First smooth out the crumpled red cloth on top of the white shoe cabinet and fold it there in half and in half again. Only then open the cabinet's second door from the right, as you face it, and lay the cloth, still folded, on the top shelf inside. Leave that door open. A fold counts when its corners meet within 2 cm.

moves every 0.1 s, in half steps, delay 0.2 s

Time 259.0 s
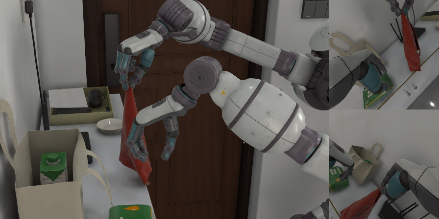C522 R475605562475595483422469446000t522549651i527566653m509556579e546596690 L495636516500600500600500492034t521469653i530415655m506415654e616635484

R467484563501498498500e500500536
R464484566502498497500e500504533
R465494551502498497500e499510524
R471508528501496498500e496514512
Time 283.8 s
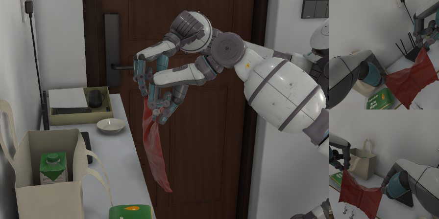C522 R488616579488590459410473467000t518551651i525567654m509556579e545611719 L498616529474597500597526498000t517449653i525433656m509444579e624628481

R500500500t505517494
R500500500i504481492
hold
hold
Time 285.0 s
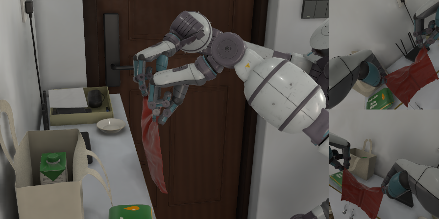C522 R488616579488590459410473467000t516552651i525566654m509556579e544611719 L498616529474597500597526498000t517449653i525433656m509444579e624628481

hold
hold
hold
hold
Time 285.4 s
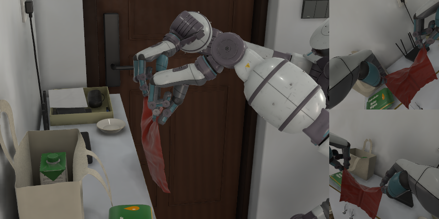C522 R488616579488590459410473467000t518553651i531564654m509556579e544611719 L498616529474597500597526498000t517449653i525433656m509444579e624628481

hold
hold
hold
hold
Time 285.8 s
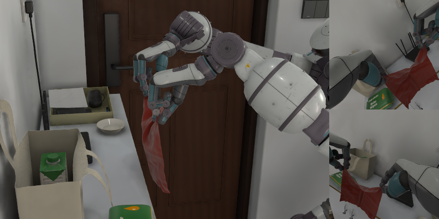C522 R488616579488590459410473467000t518553651i531563653m509556579e544611719 L498616529474597500597526498000t517449653i525433656m509444579e624628481

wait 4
R499516502503500500500 L497516500498502499500
R495534504504500501500 L494536501497502498500e505506496
R486558505509500502500e498516503 L487562500494502495500e505516496
R481578505512498501500e496520502 L480582500492504494500e498522499
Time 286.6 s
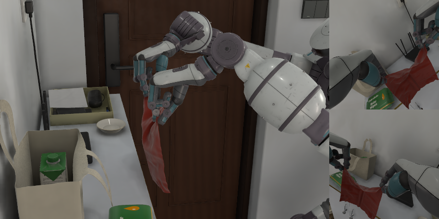C522 R488617580488591460410474466000t518554651i531563653m509556579e544611719 L498617529474597500597526497000t517449653i525433656m509444579e624628481

R470590502513498503500e492526494 L469596501492504494500e490526503
R458594498515500504500e489530481 L458596498489504494500
R449590494515500504500e487528477 L448592495489504494500
R443582492513498503500e489526469 L439584493489504494500
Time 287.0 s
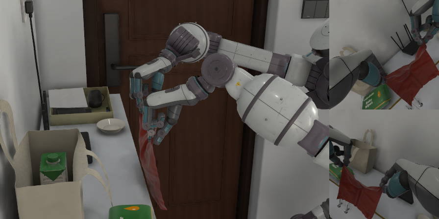C522 R484633581487594467410475464000t518554651i531563653m509556579e543616719 L494634529478598495597521494000t517449653i525433656m509444579e623632481

R437572489512498504500 L435572493491504495500
R433562489512500504500i497484492 L432560493490506497500
R430556489510500503500 L431556492490506497500
R429548488509500505500i499483492e491518453 L428550492490506497500
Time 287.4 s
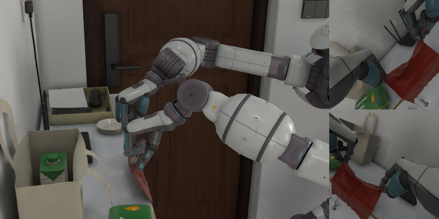C522 R472651579485596477411477460000t517555650i531563653m509556579e541622712 L481652527483598489598516489000t517449653i525433656m509444579e615637485

R427546489509500505500e492514448 L425544492490504497500
R427538486508500503500e493514441 L424536494491504498500
R425528485508500503500e495514435 L422526493493504499500
R425524485508500503500t508515494e499512433 L423524491493504499500
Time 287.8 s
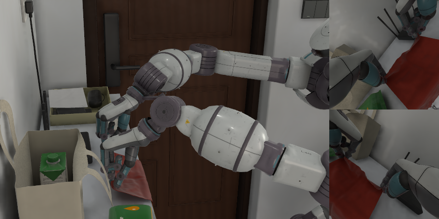C522 R456663577484597484412478458000t515555650i529563653m509556579e539627701 L466664525486597482598511484000t517449653i525433656m509444579e603640493

R429522488506500502500e500510432 L426522491494502501500
R433522489505500504500e501510433 L432520493494502501500
R445518490 L444518494
R455514493 L456514494
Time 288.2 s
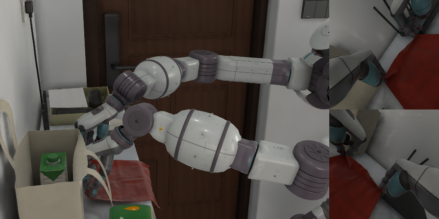C522 R440668574483598490412480456000t516555650i530562653m509556579e538629686 L450670523487597479598509481000t517449653i525433656m509444579e590640505

R468508496 L469508494
R481506495 L480504497
R492502497502500501500t507512496i498486494
Rt506505499i496493497m500500499
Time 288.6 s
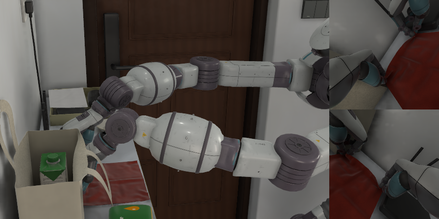C522 R430672572482598491412480456000t516555650i530562653m509556579e539632675 L439673521487597477598508480000t517449653i525433656m509444579e582640514

Rt507503500i497496498
Rt508503500i499495498
R499500502 L499500502
Rm500500501
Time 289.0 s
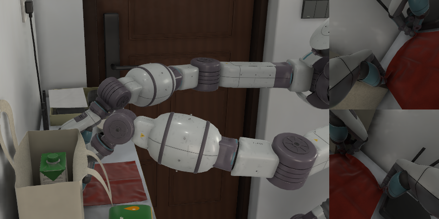C522 R429672572482598491413480456000t513555650i526563654m509556578e540632673 L438673521487596477598509480000t517449653i525433656m509444579e581640515

R499500502
Ri500494498
hold
hold
hold
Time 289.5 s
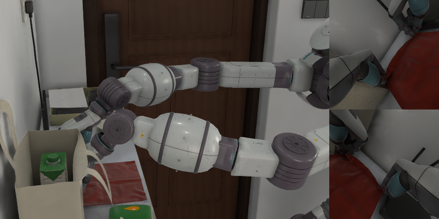C522 R429672572482598491413480456000t513555650i526564654m509556579e540632673 L438673521487596477598509480000t517449653i525433656m509444579e581640515

Ri501494498
R500496500 L500496500
R503488500497502500500 L502490501
R507478501t509505500 L507478501502498501500
R513466503496504502500i500493497 L513466500505498504500
R522458502495506504500i501493497 L522458502508498506500e523486470
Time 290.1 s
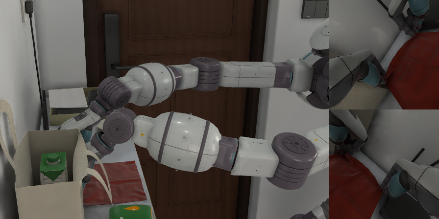C522 R429671572482598491412479457000t513554650i526563654m509556579e540632674 L438672521487596477598509480000t517449653i525433656m509444579e581640515

R533458503492506504500t509506499i501491497 L533460503509496507500
R542462507490506503500e497480559 L542462505511496509500
R549468512489506504500t510509498i502488496e499480567 L549470505512496507500
R553476513488506506500t510512496i502486494e499486567 L554476506514496508500
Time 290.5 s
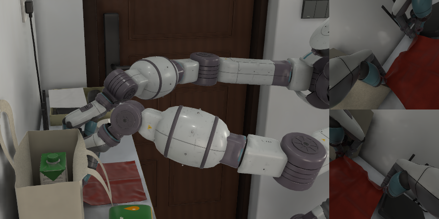C522 R433663573479597487411476461000t513555651i526564654m509556579e539628681 L443665522483597481598514483000t517449653i525433656m509444579e586638509

R556480513488506506500t510515495i502484493e503492568 L558482507514496511500
R559488513489506504500t510517494i502482492 L559490508514496511500
R557494511489506504500t511519493i504480491 L558494507513496510500
R548500510491504505500 L549496505511498509500
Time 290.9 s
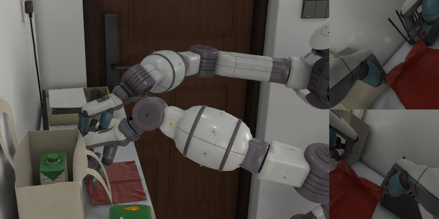C522 R444657575474594480411468468000t513554651i525563654m509556579e539625696 L454659524476596489597523488000t516449653i525434656m509444579e598640497

R535500507495504504500 L535500504509498505500
R520500503497502500500e502496514 L520500503506500502500
R507500501
L500502500
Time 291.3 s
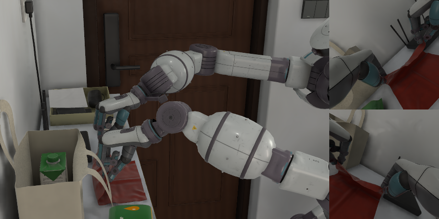C522 R454656577469592475411463473000t513554651i525563654m509556579e539627706 L464657526470595495595530492000t516449653i525434655m509444579e609644489

hold
hold
hold
hold
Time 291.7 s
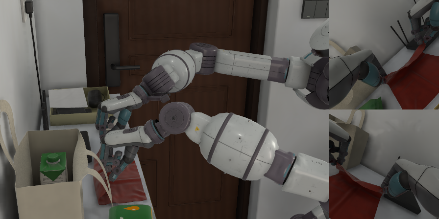C522 R456656577469592475411463474000t513554651i525563654m509556579e540626706 L465657526469595497595530492000t515449653i525436655m509444579e610644488

hold
R509504502498502503500 L507504501502498504500e515500491
R519508505498502506500 L519508502502498507500e529506482
R532512507497504510500 L534512501503498512500e544516473
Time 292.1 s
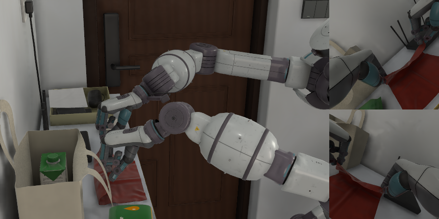C522 R456656577469592475411463474000t513554651i525563654m509556579e540626706 L465657526469595497595530492000t515449653i525436655m509444579e610644488

R543514510496506512500 L545516504507496518500e560524465
R548520510495506514500 L550520504508496519500
R548522510495506514500 L550522504508496519500
R543526510495504514500e503526522 L543526503508498519500
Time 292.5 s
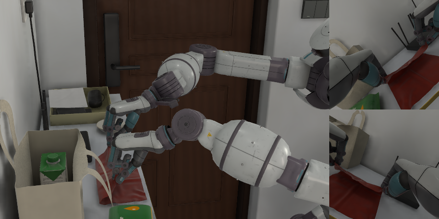C522 R462659579462589473413456477000t513554651i525563654m509556579e540629711 L471660527461592498592539495000t515449653i525436655m509444579e619647483

R537526508495504514500e502524517 L536528505508500516500
R531530506494502511500e502528514 L532528504506500515500
R526528505495502509500 L526528502505500514500
R518520503 L519520502504500511500
